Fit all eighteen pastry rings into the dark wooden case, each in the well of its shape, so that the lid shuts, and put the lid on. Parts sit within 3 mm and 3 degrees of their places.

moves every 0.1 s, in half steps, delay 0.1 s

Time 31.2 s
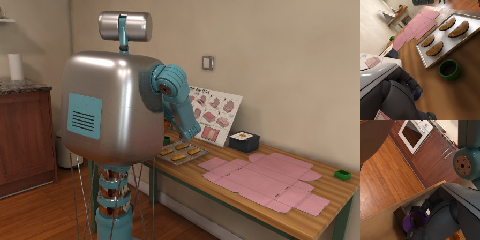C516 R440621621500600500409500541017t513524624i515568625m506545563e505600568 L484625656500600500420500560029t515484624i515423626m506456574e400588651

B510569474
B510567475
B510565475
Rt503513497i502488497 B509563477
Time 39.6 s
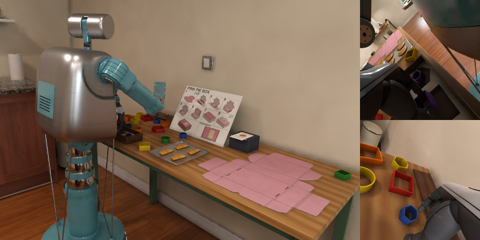C516 R469624713500600499502501600031t515515624i515578625m506544574e470582617 L417628648500600500429500571015t515475624i515435625m507455563e340603692

R495528537501508499500e490470531 L500516500
R496530514e495488512
Re499500501
R499504501501500499500
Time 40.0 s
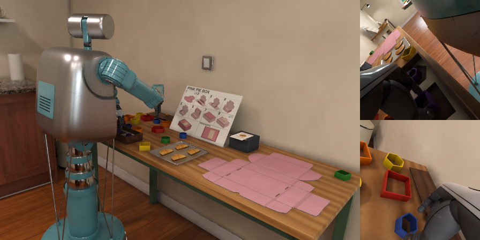C516 R468629717500600499505501600031t515515624i515578625m506544574e468578622 L417630648500600500429500571015t515475624i515435625m507455563e339604691

hold
hold
Rt501499500i500502500
R499504501t501497500i500503500 L500502500
R499510501t500497500 L501504499503500503500
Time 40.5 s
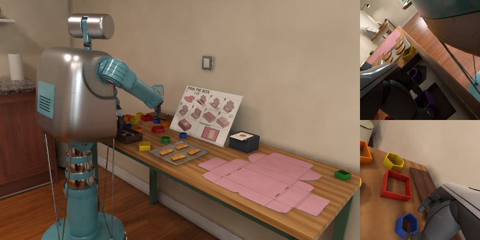C516 R468629717501600500505500600032t515514624i515579625m506544574e468578621 L417630648500600500429500571015t515475624i515435625m507455563e339603691

R499512501t500498500e501496501 L501506499502498506500
R499512501e504494502 L501508499
R501510501e503494503 L500510500
R500512500e501496501 L500510500
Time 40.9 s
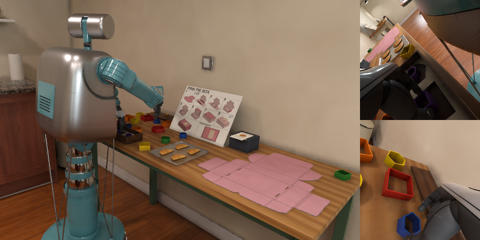C516 R468631718501600500505500600035t515512624i515581625m506544574e468577622 L417632648497600501429497570015t515475624i515435625m507455563e340604691

R500510500e501496501 L500510500
R500510500e501498501 L500508500
R500512500e501498501
R501512501e501496501
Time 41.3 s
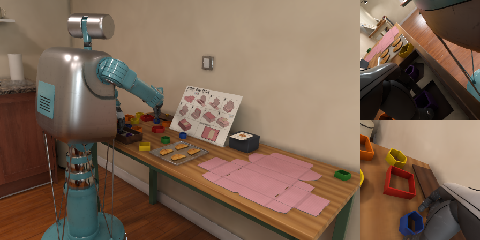C516 R468634718501600500505500600035t515512624i515581625m506544574e468576622 L417633648497600501429497570015t515475624i515435625m507455563e340604691

R500512500e500496503 L500500500
R500508500e499496501
R500504500
hold
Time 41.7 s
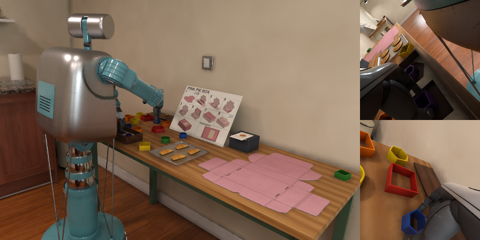C516 R468636718501600500505500600035t515512624i515581625m506544574e468576623 L417633648497600501429497570015t515475624i515435625m507455563e340604691

hold
Rt500506500i500494500 Lt501493499i501506499
Rt500512500i500489500 Lt499500500i500501500
Rt500512500i500488500 Lt500501500i500499500
Rt500511500i500488500 Lt500501500i500499500
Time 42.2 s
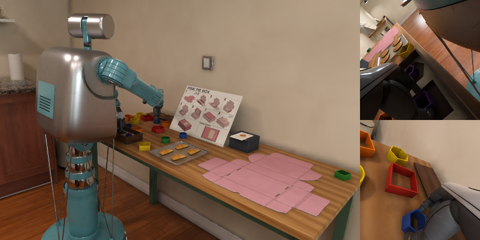C516 R468636718501600500505500600022t515521625i515573626m506544574e468576623 L417633648497600501429497570017t515477625i515434626m507455563e340604691

Rt500500499i500498500 Lt500502500i500498500
Rt500505498i501494498m500500499 Lt500503500i500498500
Rt501511498i502489497m500500497 Lt500508500i500490500m500501504
Rt501513498i501488497 Lt500510500i500487500m500500506
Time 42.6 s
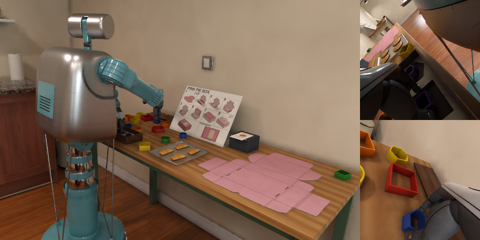C516 R468636718501600500505500600022t515520624i515571625m506544572e468576623 L417633648497600501429497570023t515480625i515429626m507455564e340604691

Rt501514497i501487497m500500497 Lt500507500m500500506
Rm500500497 Lm499500506
Rm500500497 Lm499501505
Rm500500497 Li500497500
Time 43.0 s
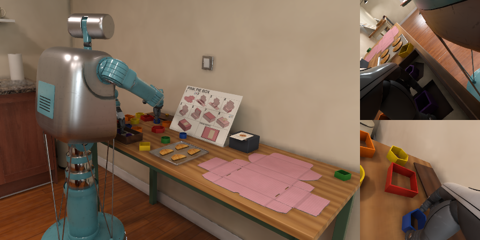C516 R468636718501600500505500600021t515521624i515571625m507544568e468576623 L417633648497600501429497570033t515487625i515422626m506456572e339604691

Li500496500
Rt501513498m500500497 Lm500500501
R500488500 L500490500i500495500
R500470500m500500497e521484497 L499472499
R499448496500494500500e537470494 L502456509500502500500
